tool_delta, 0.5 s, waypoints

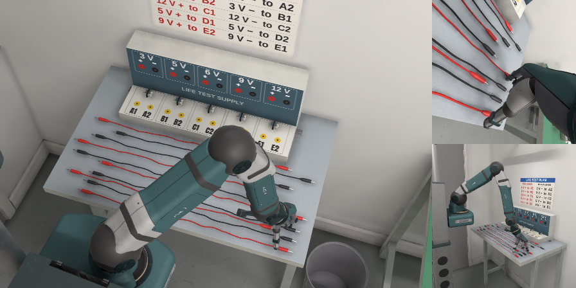R 210 1492 681, 15 93 -34, 55 21 81, 72, tips 15 -12 123, 15 106 124, 6 44 74. Base. Camera 1517, 0 83 55, 100 0 0

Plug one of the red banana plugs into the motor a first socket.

R505517491500503500499t500500500i500500500m500500500 B500500500
